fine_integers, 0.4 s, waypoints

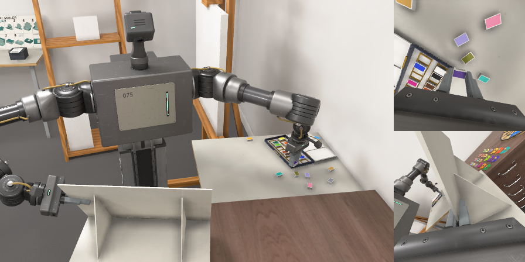R 418 -246 1065, 18 95 -27, 81 -30 -50, 3. L 182 635 853, -6 1 -100, 41 -91 -3, 29. Base. Camera 1306 -180 1798, -82 26 -51, 30 95 0
41801,-24622,106491,-17618,-7808,-8376,283,18155,63456,85297,-30524,-6512,922,2912,0,0,0

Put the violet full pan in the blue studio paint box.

41797,-24674,106574,-17470,-7758,-8460,18,10294,69389,85143,-30690,-2450,1637,2423,6,1,0
